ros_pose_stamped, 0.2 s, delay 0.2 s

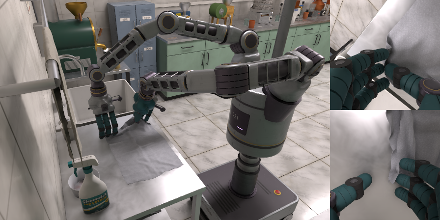R 880 -297 889, 0 3 -100, -9 100 3, 52, tips 0 -44 231, 37 43 235, 0 36 234, -37 35 234. L 660 -295 921, 0 -49 -87, 71 61 -35, 0, tips 0 14 231, 37 -4 232, 0 -13 235, -37 -1 233. Camera 1034 856 1695, -36 -78 -52, -91 42 0
right_pose: {position: {x: 0.8795, y: -0.2968, z: 0.8890}, orientation: {x: -0.045, y: 0.999, z: 0.015, w: 0.000}}
right_gripper: {position: 0.0516}
right_thumb: {thumb_x: 0.0000, thumb_y: -0.0436, thumb_z: 0.2308}
right_index: {index_x: 0.0368, index_y: 0.0429, index_z: 0.2349}
right_middle: {middle_x: 0.0000, middle_y: 0.0363, middle_z: 0.2344}
right_ring: {ring_x: -0.0368, ring_y: 0.0355, ring_z: 0.2345}
left_pose: {position: {x: 0.6604, y: -0.2954, z: 0.9209}, orientation: {x: 0.372, y: 0.893, z: -0.235, w: 0.099}}
left_gripper: {position: 0.0000}
left_thumb: {thumb_x: 0.0000, thumb_y: 0.0142, thumb_z: 0.2310}
left_index: {index_x: 0.0368, index_y: -0.0041, index_z: 0.2323}
left_middle: {middle_x: 0.0000, middle_y: -0.0132, middle_z: 0.2354}
left_ring: {ring_x: -0.0368, ring_y: -0.0009, ring_z: 0.2327}

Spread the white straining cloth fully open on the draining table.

right_pose: {position: {x: 0.8791, y: -0.3036, z: 0.8844}, orientation: {x: -0.044, y: 0.999, z: 0.019, w: -0.001}}
right_gripper: {position: 0.0537}
right_thumb: {thumb_x: 0.0000, thumb_y: -0.0465, thumb_z: 0.2342}
right_index: {index_x: 0.0369, index_y: 0.0349, index_z: 0.2349}
right_middle: {middle_x: 0.0000, middle_y: 0.0360, middle_z: 0.2344}
right_ring: {ring_x: -0.0369, ring_y: 0.0356, ring_z: 0.2344}
left_pose: {position: {x: 0.6608, y: -0.2955, z: 0.9207}, orientation: {x: 0.372, y: 0.893, z: -0.235, w: 0.099}}
left_thumb: {thumb_x: 0.0000, thumb_y: 0.0074, thumb_z: 0.2282}
left_index: {index_x: 0.0369, index_y: -0.0040, index_z: 0.2324}
left_middle: {middle_x: 0.0000, middle_y: -0.0049, middle_z: 0.2323}
left_ring: {ring_x: -0.0369, ring_y: -0.0006, ring_z: 0.2326}
